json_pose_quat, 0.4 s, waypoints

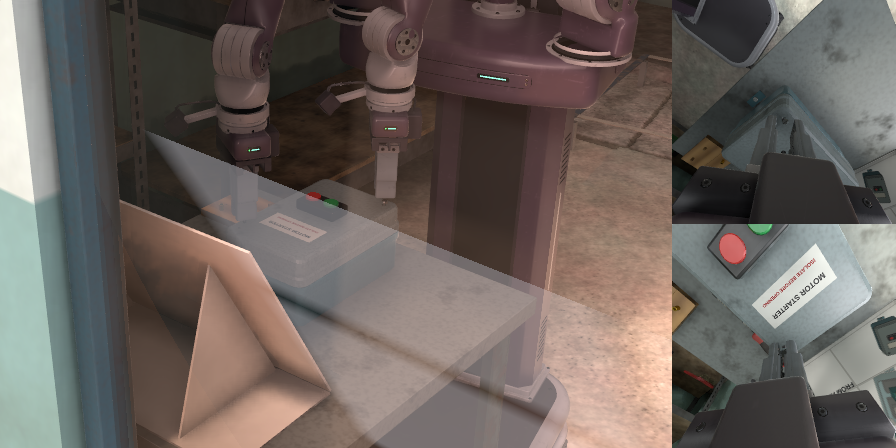R 539 -140 135, 0 0 -100, 66 75 0, 8. L 379 -2 137, 0 0 -100, 88 47 0, 20. Base. Camera 1707 577 827, -79 -39 -46, -45 89 2
{"right": {"position": [0.539, -0.140, 0.135], "rotation": [0.001, -0.356, -0.935, 0.001], "gripper": 0.008}, "left": {"position": [0.379, -0.002, 0.137], "rotation": [0.000, -0.515, -0.857, 0.001], "gripper": 0.020}, "base": [0.000, 0.000, 0.000]}

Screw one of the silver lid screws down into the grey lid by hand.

{"right": {"position": [0.544, -0.145, 0.126], "rotation": [-0.001, -0.360, -0.933, 0.002], "gripper": 0.000}, "left": {"position": [0.381, -0.002, 0.122], "rotation": [0.001, -0.520, -0.854, 0.001]}, "base": [0.001, 0.000, -0.001]}
